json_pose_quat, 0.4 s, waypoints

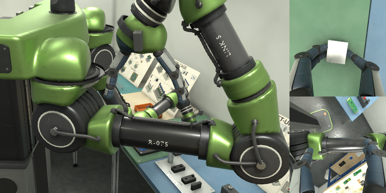R 234 -246 1433, 11 8 -99, 98 -19 9, 126, tips 0 -74 146, 12 74 147, -12 74 147. L 552 530 870, 27 12 -96, 37 -93 -1, 45, tips 0 29 145, 12 -32 147, -12 -35 146. Base. Camera 193 -786 1661, 7 91 -40, 100 -5 6
{"right": {"position": [0.234, -0.246, 1.433], "rotation": [0.005, 0.768, 0.636, 0.068], "gripper": 0.126, "thumb": [0.000, -0.074, 0.146], "index": [0.012, 0.074, 0.147], "middle": [-0.012, 0.074, 0.147]}, "left": {"position": [0.552, 0.530, 0.870], "rotation": [0.033, -0.971, -0.187, -0.144], "gripper": 0.045, "thumb": [0.000, 0.029, 0.145], "index": [0.012, -0.032, 0.147], "middle": [-0.012, -0.035, 0.146]}, "base": [0.000, 0.000, 0.000]}

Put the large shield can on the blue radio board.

{"left": {"position": [0.552, 0.529, 0.877], "rotation": [0.029, -0.970, -0.192, -0.145], "gripper": 0.029, "thumb": [0.000, 0.019, 0.143], "index": [0.012, -0.019, 0.144], "middle": [-0.012, -0.028, 0.146]}}
